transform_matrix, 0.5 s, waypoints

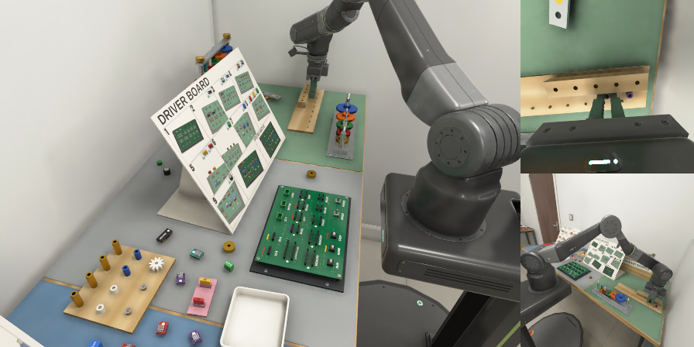R 415 -590 822, 0 0 -100, 0 -100 0, 11. Camera 305 602 1372, 20 -76 -62, -97 -26 1
matrix: 1.000 0.000 -0.002 0.415 0.000 -1.000 -0.003 -0.590 -0.002 0.003 -1.000 0.822; gripper: 0.011

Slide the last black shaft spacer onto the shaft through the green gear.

matrix: 1.000 -0.009 -0.002 0.412 -0.009 -1.000 -0.003 -0.583 -0.002 0.003 -1.000 0.892; gripper: 0.000
